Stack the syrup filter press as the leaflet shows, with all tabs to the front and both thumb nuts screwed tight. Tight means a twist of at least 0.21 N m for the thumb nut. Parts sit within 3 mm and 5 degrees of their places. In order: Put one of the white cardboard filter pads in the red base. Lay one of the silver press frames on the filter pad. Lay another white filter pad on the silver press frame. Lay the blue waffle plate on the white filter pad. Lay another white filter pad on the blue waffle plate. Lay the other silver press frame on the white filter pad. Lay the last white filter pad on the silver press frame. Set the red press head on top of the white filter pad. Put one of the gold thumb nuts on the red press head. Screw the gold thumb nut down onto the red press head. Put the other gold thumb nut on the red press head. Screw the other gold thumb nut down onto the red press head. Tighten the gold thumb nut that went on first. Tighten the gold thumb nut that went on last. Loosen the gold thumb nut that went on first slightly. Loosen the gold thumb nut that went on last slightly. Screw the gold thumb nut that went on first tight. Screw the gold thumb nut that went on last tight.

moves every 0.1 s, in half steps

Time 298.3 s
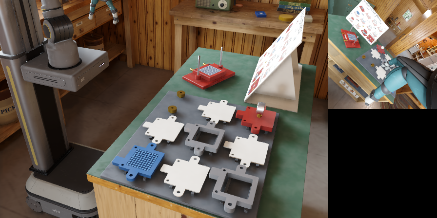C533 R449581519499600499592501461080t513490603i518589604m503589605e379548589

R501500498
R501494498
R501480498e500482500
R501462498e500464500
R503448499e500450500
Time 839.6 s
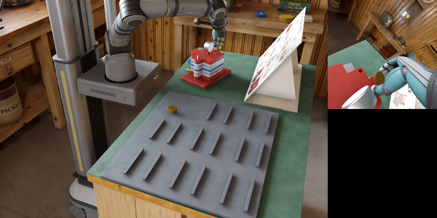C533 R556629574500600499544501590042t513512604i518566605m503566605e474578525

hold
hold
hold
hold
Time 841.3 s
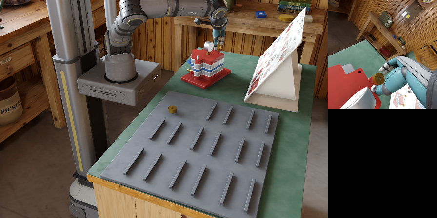C533 R557629575500600499544501590042t513512604i518566605m503566605e474578526

hold
Rt500501500
Rt500502500
Rt500503500
hold
Rt500504500
hold
R502500505
R503500508t500504500
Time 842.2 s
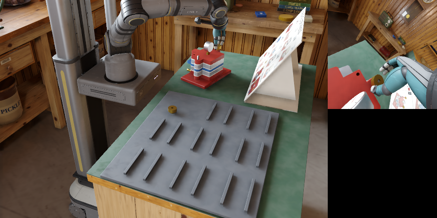C533 R557629576500600499544501590043t513511604i518566605m503566605e475578526

R503500508t500505500
hold
R503500503t500508500
hold
Rt500510500
hold
Rt500511499
R503500503500502500500t500512499
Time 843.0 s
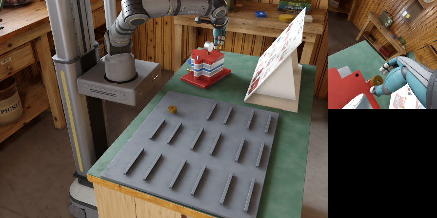C533 R557629577500600499544501590045t513509605i518566605m503566605e475578526

R503500503500510500500
R505500502500520500500t500512499
R505500502501526498500t500513499
R505502502501526498500
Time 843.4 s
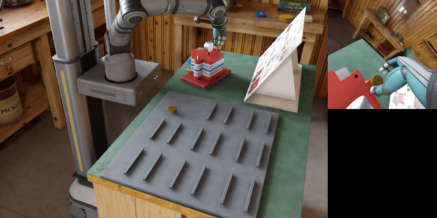C533 R558629576500600498552501586044t512509605i518566605m503566605e474576528

R503500503501518498500t500514498
R502500505500510500500t501514498
R502500505t502515498
Rt502515498
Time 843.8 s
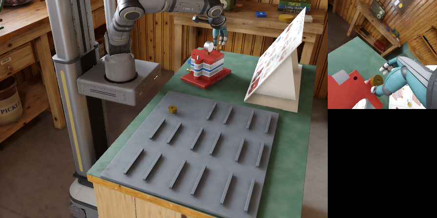C533 R558629576500600498559501581044t511510605i518566605m503566605e472574529

hold
R502500505500502500500t503516498
R504500506500510500500
R505500504500518500500
R505500504500526500500t503516498
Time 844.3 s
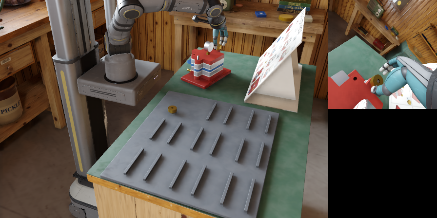C533 R558629576500600498563502578043t511511604i518566605m503566605e471573530

R505500504503526499500
R505502504501520498500t504517497
hold
R504500506500504500500
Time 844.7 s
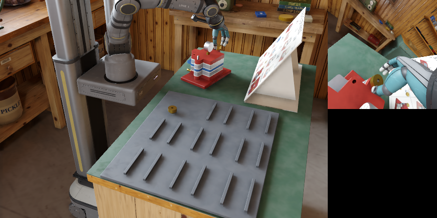C533 R558629576500600498571501570042t511511604i518566605m503566605e468570533

Rt506517497
Rt506517498
R501500507
R498500504t506518498
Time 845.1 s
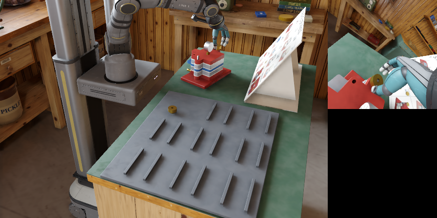C533 R559629575500600498572501570042t511511604i518566605m503566605e468570533

R494500499
R491500496
R492500494t506515497
hold
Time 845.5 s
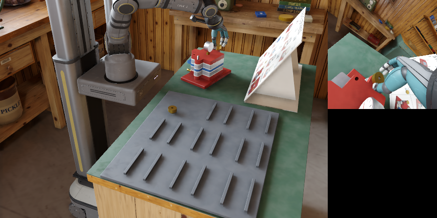C533 R557629574500600498572501569035t513519604i518566605m503566605e467570532

Rt506510498
Rt505507499
Rt505506499
Rt504504499
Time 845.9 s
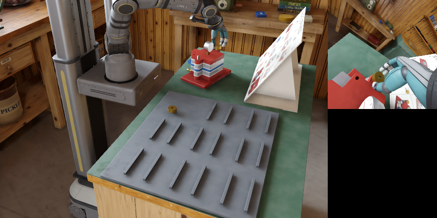C533 R557629574500600498572501570035t515519604i518566605m503566605e466570532

Rt503503499
Rt502502500
R499500502t502501500
Rt501501500
Rt500498500i500502500m500502500
R496500498t500496500
R494500499t499495500
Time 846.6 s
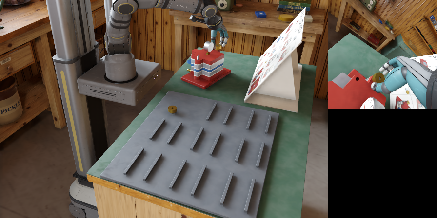C533 R557629574500600498572501570039t515516604i518568605m503568605e466570532

Rt498495500
R496498498t498496500
Rt498497500
hold
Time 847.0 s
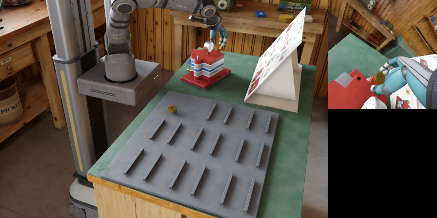C533 R556629574500600498572501569044t514511604i518568605m503568605e465570532

hold
hold
hold
hold
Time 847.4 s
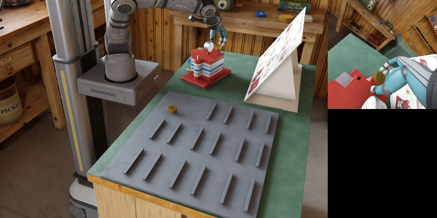C533 R556629574500600498572501569045t513510604i518568605m503568605e465570532

R501502498
hold
hold
hold
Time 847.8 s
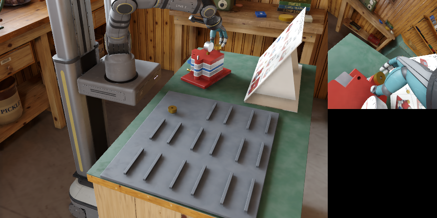C533 R556629574500600498572501569045t513510604i518568605m503568605e465570532

hold
hold
hold
hold
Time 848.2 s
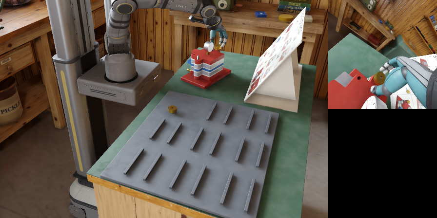C533 R556629574500600498572501569045t513510604i518568605m503568605e465570532

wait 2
Rt500504500i500497500m500497500
Rt500510500i500491500m500491500
Rt500512500i500488500m500488500
Rt500511500i500488500m500488500
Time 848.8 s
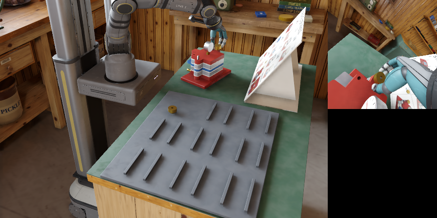C533 R556629574500600498572501569031t513518604i518561605m503561605e465570532

Rt499500500i500499500m500499500
Rt500503499i500498499m500500499
Rt501510497i500495498m500498498
Rt501515496i500492498m500496498
R500498500500506500500t501513497
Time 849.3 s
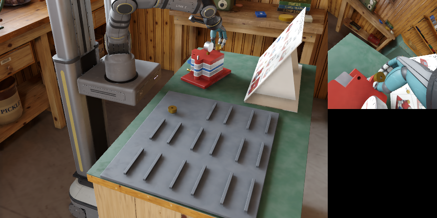C533 R556629574500600498572501569025t513521604i518559605m503559605e465570532

R500498500500526500500t501514497i499490498m500494499
R500498500500542500500
R500498500500538500500i499490498
Rt503514496m501494498
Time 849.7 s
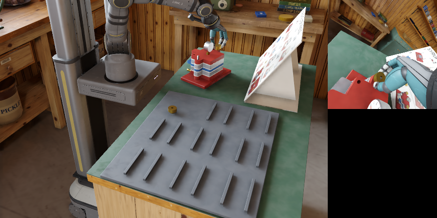C533 R556629574500600498583501556024t512521604i518558605m503558605e462565538

hold
hold
R500500500500504500500
R500500500500524500500
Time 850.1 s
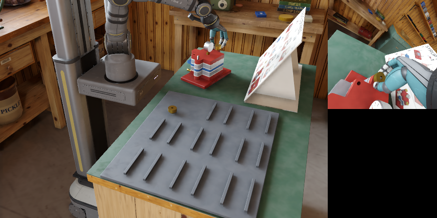C533 R556629574500600498585501553024t512521604i518558605m504558605e462565539

R500500500500542500500
R500500500500540500500
hold
hold
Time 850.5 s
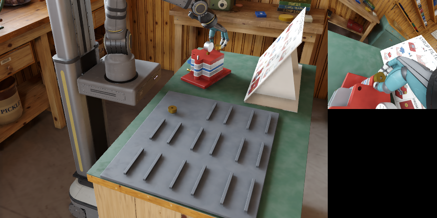C533 R556629574499600498593501536024t512521604i518558605m504558605e459561548

hold
Rt504515496
R500500500500504500500
R498498499500524500500
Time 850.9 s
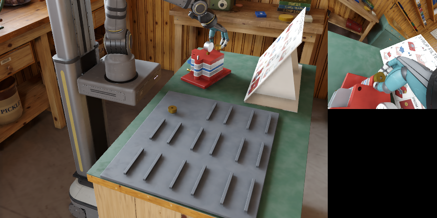C533 R556629574499600499594501534024t512521604i518558605m504558605e459561549

R498498499500542500500
R497500501500540500500
hold
hold
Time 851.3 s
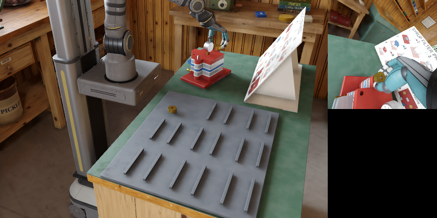C533 R556629574499600499599501515024t512521604i518558605m504558605e457558557

hold
hold
R500498500500522500500
R501498498500542500500t505514496i499489497
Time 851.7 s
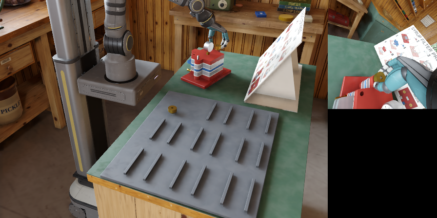C533 R557629574499600499599501511024t512521604i518558605m504558605e457558558

R501500498500542500500
hold
hold
hold
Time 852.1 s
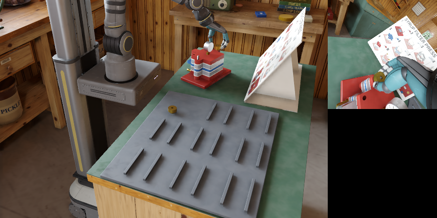C533 R557629574499600499600501494024t513521604i517558605m504558605e456558562

hold
hold
hold
R500498500500504500500
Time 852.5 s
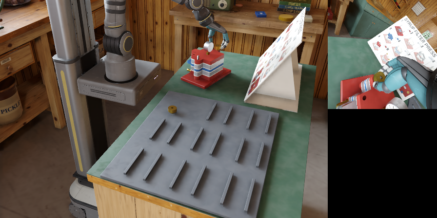C533 R557629574499600499600501493024t514521604i517558605m504558605e456558562

R498498499499524502500
R500498500500542500500
R500498500500540500500
hold
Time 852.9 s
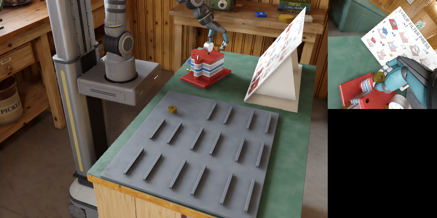C533 R557629574499600499597501474024t514521604i517558605m504558605e457558564

hold
hold
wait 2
Rt502514497m500495499
hold
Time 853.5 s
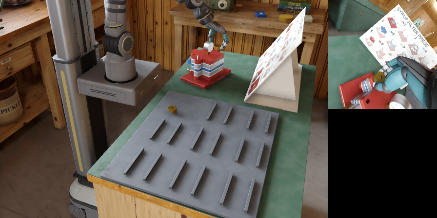C533 R557629574499600499596501473024t514521604i517558605m503558605e457558565

R500498500500506500500
R498500499500526500500
R498500499500542500500
R498500499500538500500
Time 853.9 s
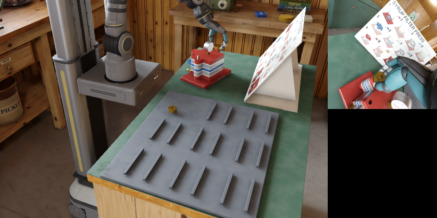C533 R557629574499600500591501458024t513522604i517559605m503558605e458558566

hold
hold
hold
hold
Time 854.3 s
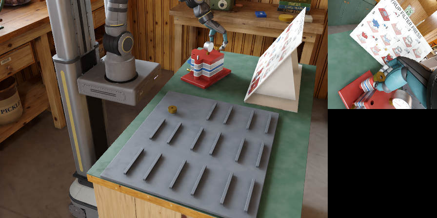C533 R557629574499600500588501453024t513522604i517559605m503558605e459558568

hold
hold
R498500499500524500500
R498498499500544500500
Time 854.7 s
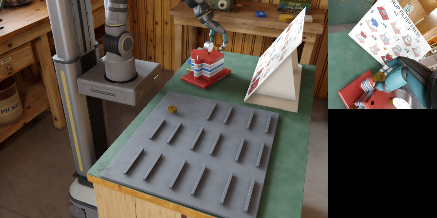C533 R557629574499600500587501451024t514522604i517559605m503558605e459558568

R498498499500542500500
hold
hold
hold
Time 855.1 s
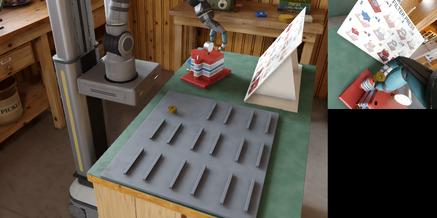C533 R557629574499600500577501436024t514522604i517559605m503558606e461558571

Rt501513496
hold
hold
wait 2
R500500500500524500500
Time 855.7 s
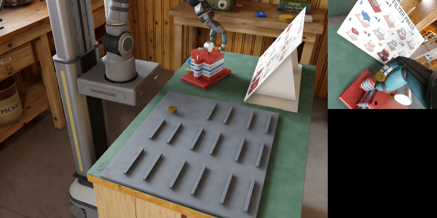C533 R557629574499600500577501436024t514522604i517559605m503558606e461558571

R501500498500544500500
R500500500499542502500
hold
hold
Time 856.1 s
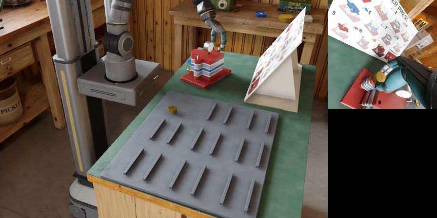C533 R557629574498600500562501421024t513522604i517559605m503558606e465559576

R498500499500502500500
hold
hold
hold
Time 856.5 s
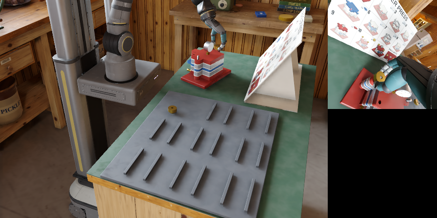C533 R557629574498600500561501421024t513522604i517559605m503558606e465559576

hold
hold
hold
R499498497500504500500
R499498497500522500500
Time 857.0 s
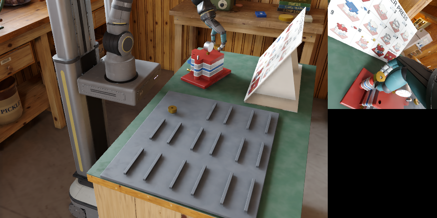C533 R557629574499600500560501420024t513522604i517559605m503558606e465559576

R499500497500540500500
R499500497500538500500
R499500497500524500500
hold
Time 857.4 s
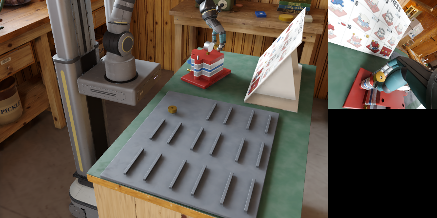C533 R557629574499600500544501410024t513522604i518559605m503558605e468561580

hold
hold
hold
hold
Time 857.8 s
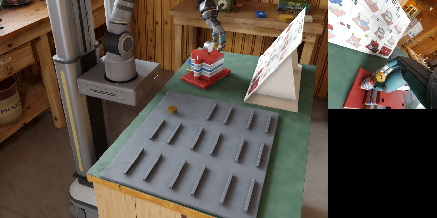C533 R557629574499600500543501410021t514523604i517557605m503557605e469561581

Rt500511497i500490497m500496498
Rt500503500i500498500m500500499
Rt500498500i500502500m500502500
Rt500497500i500503500m500503501
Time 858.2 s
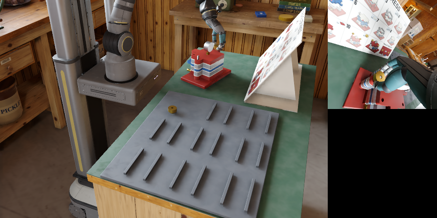C533 R557629574499600500544501410024t514522604i518559605m503558605e468561581

Rt500497500i500503500m500503501
Rt500497500i500503500m500503500
Rt500494500i500505500m500506500
Rt500493500i500506500m500507500
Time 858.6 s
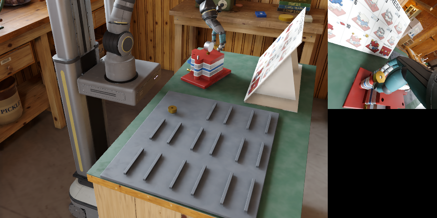C533 R557629574499600500544501410030t513519604i518562605m503561605e468561581

Ri500504500m500505500
Rt499496500
hold
hold
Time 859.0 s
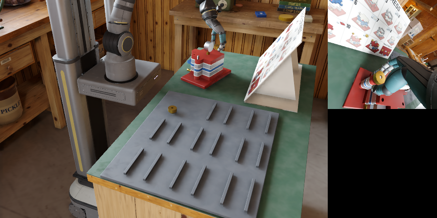C533 R557629574499600500544501410041t513513604i518566605m503566605e468561581

hold
hold
hold
hold
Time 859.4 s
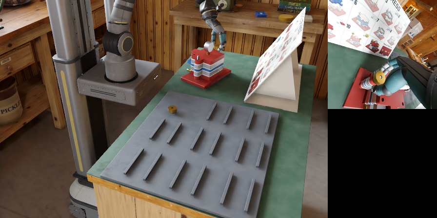C533 R557629574499600500544501410041t513512604i518566605m503566605e468561581

hold
hold
hold
hold
